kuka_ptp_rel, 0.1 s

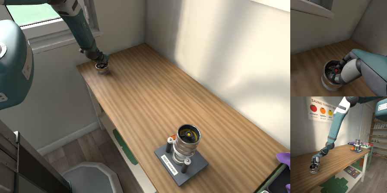R joints -53 94 68 -22 30, 408 515 45, -16 28 -95, 87 49 0, 11, tips 16 29 124, 16 65 125, 6 45 63. Torso joints 938. Camera 259 -436 718, 30 62 -72, 90 -43 0

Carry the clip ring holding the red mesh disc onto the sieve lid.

PTP_REL {A1 0.00, A2 -0.02, A3 0.05, A4 -0.03, A5 0.00}
GRIP(15.6)
